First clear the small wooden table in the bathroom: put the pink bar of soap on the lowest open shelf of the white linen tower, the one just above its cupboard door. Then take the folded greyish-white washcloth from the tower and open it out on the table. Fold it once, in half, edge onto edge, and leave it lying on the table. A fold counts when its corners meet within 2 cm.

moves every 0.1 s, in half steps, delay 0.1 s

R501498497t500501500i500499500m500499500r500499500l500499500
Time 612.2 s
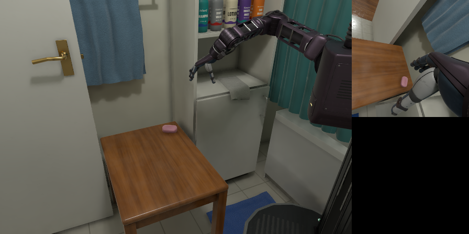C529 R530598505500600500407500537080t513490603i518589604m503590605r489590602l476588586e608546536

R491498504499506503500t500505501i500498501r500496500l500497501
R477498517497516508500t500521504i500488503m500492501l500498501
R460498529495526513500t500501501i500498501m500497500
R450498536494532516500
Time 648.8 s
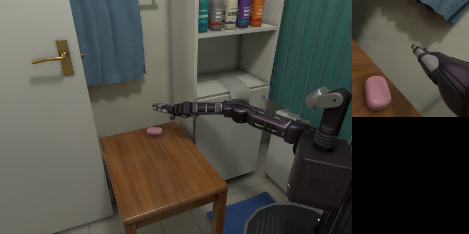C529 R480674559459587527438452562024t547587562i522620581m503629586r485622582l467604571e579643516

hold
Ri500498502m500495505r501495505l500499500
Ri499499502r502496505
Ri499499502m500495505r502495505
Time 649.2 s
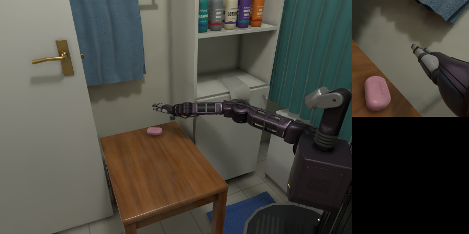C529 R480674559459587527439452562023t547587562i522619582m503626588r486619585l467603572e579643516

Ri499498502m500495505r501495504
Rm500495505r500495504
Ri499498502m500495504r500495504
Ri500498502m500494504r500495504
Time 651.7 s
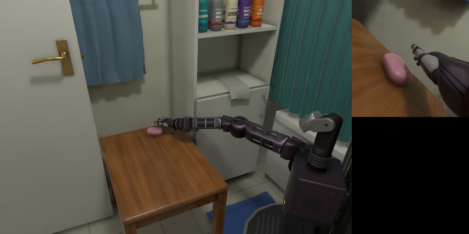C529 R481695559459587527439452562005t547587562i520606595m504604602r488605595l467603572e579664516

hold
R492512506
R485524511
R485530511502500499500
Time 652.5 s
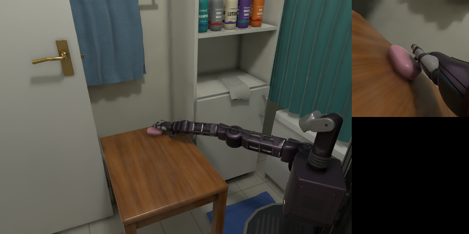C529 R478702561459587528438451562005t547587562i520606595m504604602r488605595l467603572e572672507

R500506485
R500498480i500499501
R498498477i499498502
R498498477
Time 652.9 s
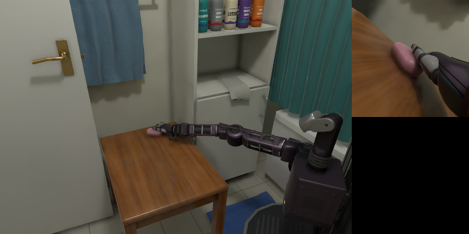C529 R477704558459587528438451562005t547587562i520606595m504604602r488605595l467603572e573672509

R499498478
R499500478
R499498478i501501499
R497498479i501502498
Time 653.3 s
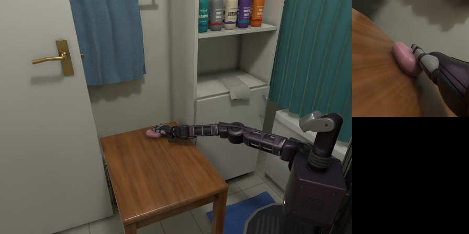C529 R477704554459587528438451562004t547587562i519604597m504604602r488605595l467603572e575670511

R498498481
R498498486i501501500
Ri501498502
R501498497i501498502
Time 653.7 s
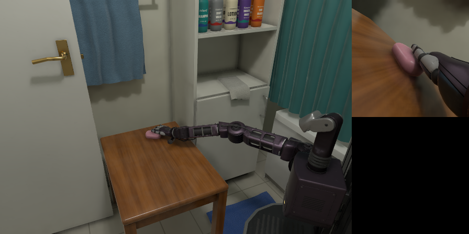C529 R476704551459587528438451562005t547587562i520607595m504604602r488605595l467603572e575669512

Ri500497502
Ri499499501
Ri499502499
R499486503503496503500i499502498
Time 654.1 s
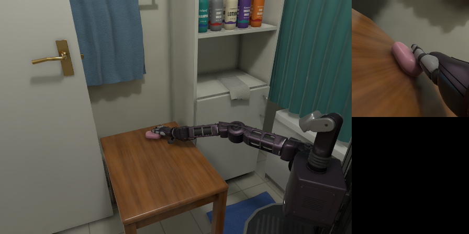C529 R476704551459587528438451562004t547587562i520605596m504604602r488605595l467603572e575668512

R495464509506494504500i500502498
R491454515511488506500i500501500
R487460519519484507500i500498501
R485470520519484509500i500498502
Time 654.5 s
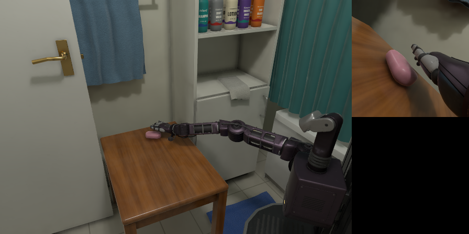C529 R475698553455584530436446555005t547587562i519606595m504604602r488605595l467603572e575667512

R485478516517486508500
R492486510511490506500
R495492504i500501500
hold
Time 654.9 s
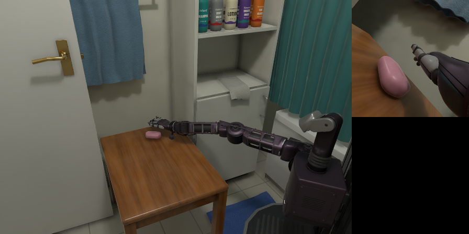C529 R472694556449579534434439544004t547587562i519605596m504604602r488605595l467603572e574669510

Ri500502499
hold
Ri499495503m500494502r501494503
Ri499495503
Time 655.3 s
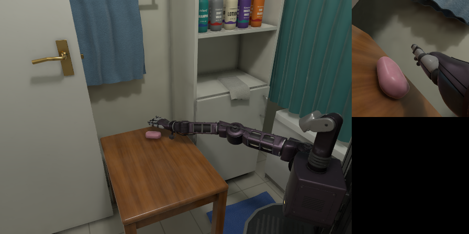C529 R472694557449579534435438544005t547587562i519606596m504604602r488605596l467603572e573669510

Ri500494503m499494502r500494503
Ri500494503m499494502r500494503
Ri500494503m500494502r500494502
Ri500494503m500494502r501494502
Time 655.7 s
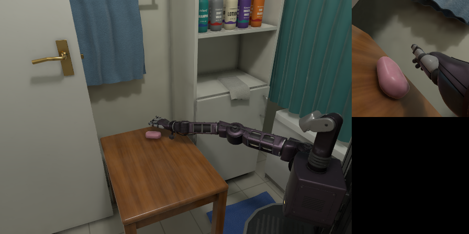C529 R472694557449579534435438544000t547587562i519597600m503595605r488597600l467603572e573669509

Ri500494502m500494501r501494502
Ri499494502m500494501r500494502
Ri499494502m500494501r500494502
Ri500494502m500494501
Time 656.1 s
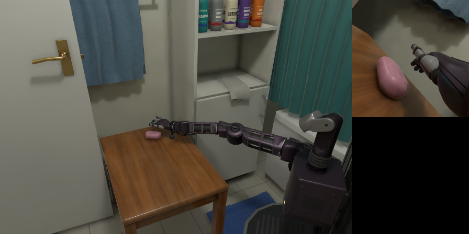C529 R472694556449579534435438544000t547587562i518589603m503588607r489589602l467603572e573669509

Ri500494502r500497500
Ri500495501m500497500
Rr500498500
Rm500498499r500498500
R502504499i500498500r500498500
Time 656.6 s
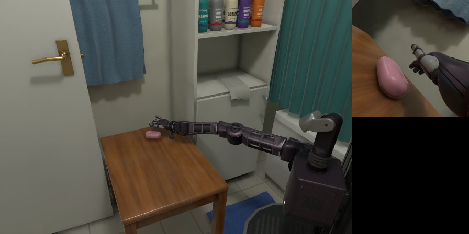C529 R472694556449579534435438544000t547587562i518582605m503582607r489585603l467603572e573669509

R502516499m500498499r500498500
R501524497i500498500m500498499r500498500
R499528498502500499500i500498500m500498499
R499522492i500498500m500498499r500498500
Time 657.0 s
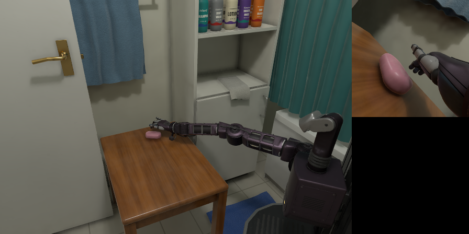C529 R472697557449579534435438544000t547587562i518580605m503579606r489582603l467603573e573671509

R496510482i500498500m500498500
R496500476i500498500
R494498472m500499500r500499499
R493498470
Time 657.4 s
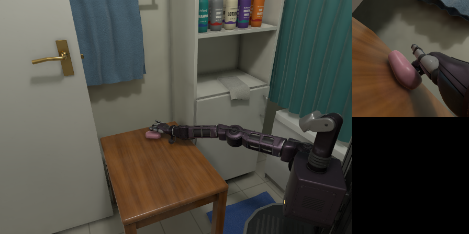C529 R471700554449579535434438544000t547587562i518577605m503577606r489580603l467603572e573672509

R493498470
R493498470
R493498470
R496498476
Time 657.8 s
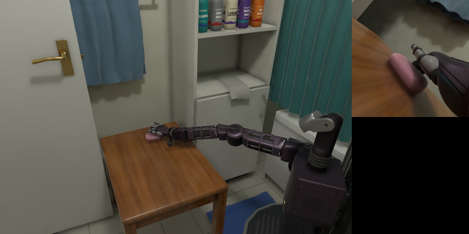C529 R470700549449579535434438544000t547587562i518577605m503576605r489580602l467603572e573671509

hold
hold
hold
R501500488
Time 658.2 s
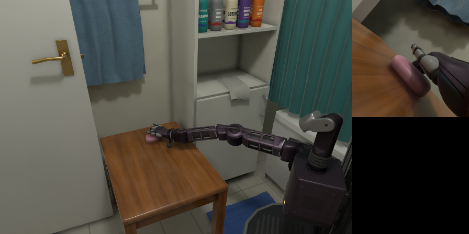C529 R469700546449579535434438544000t547587562i518577605m503576605r489580602l467603572e573670509

R505500478
R511498471497500497500
R517496470494500492500
R522494470492500488500
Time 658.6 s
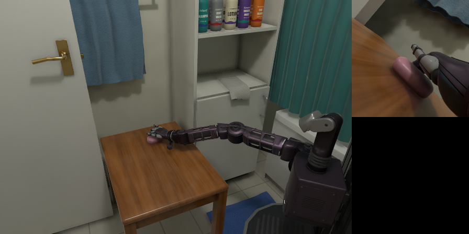C529 R471700541451580533433441545000t547587562i518577605m503576605r489580602l467603572e575667512

R525494473492500488500
R530492478492500486500
R533492481492500486500
R535492480490500487500
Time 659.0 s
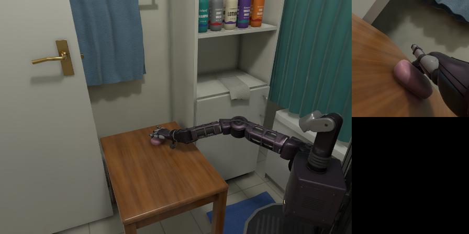C529 R476699537457585529429448548000t547587562i518577605m503576605r489580602l467603572e578663515

R535492480490500487500
R535494480491498484500
R535492480491498484500
R533492481491500484500
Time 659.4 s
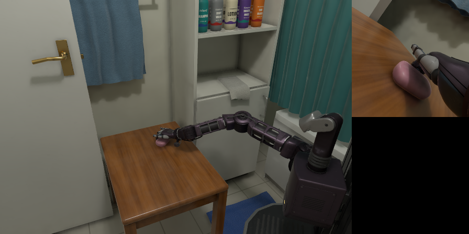C529 R483698533465591523424458550000t547587562i518577605m503577605r489580602l467603572e582658519

R533492481492500486500
R533494481493500490500
R534496483494500492500
R528496485
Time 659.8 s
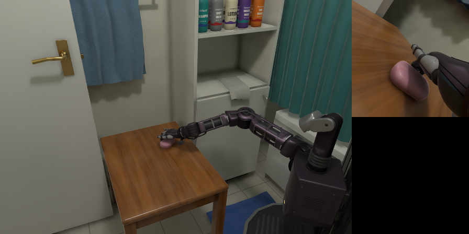C529 R490697529473594518421467552000t547587562i518577605m503577605r489580602l467603572e586654522

R521496488
R512498492
hold
hold
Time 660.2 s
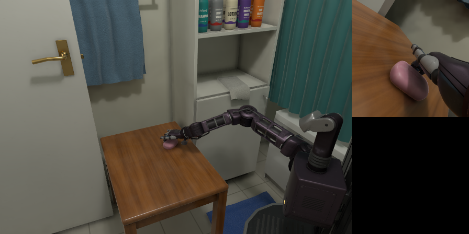C529 R493697527474595517421469553000t547587562i518577605m503577605r489580602l467603572e589653524

hold
R497468499499500498500
R495442502497502493500
R493436503491504484500
R493452503483504477500
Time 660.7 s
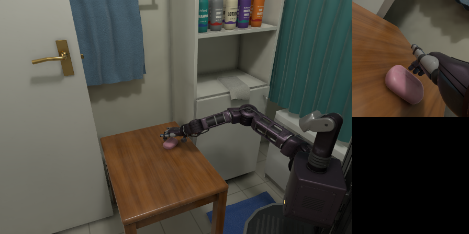C529 R493690528477596516420472554000t547587562i518576605m503577605r489580602l467603572e588649522

R494464501481504473500
R496472500482502475500
R497478499486502480500
R499484498491502484500
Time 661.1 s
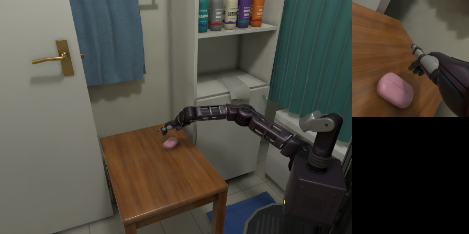C529 R492684528495600503419494558000t547587562i518576605m503577605r489580602l467603572e581648514

R499490498496502491500
hold
R499498498500500500500
hold
